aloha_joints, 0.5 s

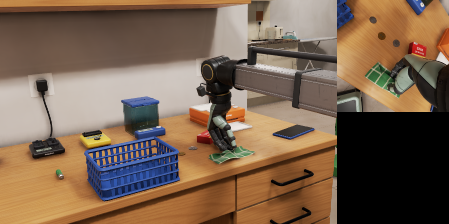R joints 39 94 165 167 -8 -94 0, 579 -451 28, -53 31 -79, 56 -57 -60, 20, tips 15 29 124, 21 65 125, 4 64 126, -12 63 122. Torso joints 478. Camera 454 506 376, 30 -92 -24, -95 -30 -5
[0.685, 1.638, 0.165, 0.167, -0.131, -1.643, 0.002, 0.21, 0.015, 0.029, 0.124, 0.021, 0.065, 0.125, 0.004, 0.064, 0.126, -0.012, 0.063, 0.122, 0.478]

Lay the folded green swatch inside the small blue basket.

[0.685, 1.653, 0.174, 0.177, -0.131, -1.658, 0.000, 0.23, 0.015, 0.028, 0.124, 0.021, 0.066, 0.125, 0.004, 0.066, 0.125, -0.013, 0.066, 0.122, 0.478]
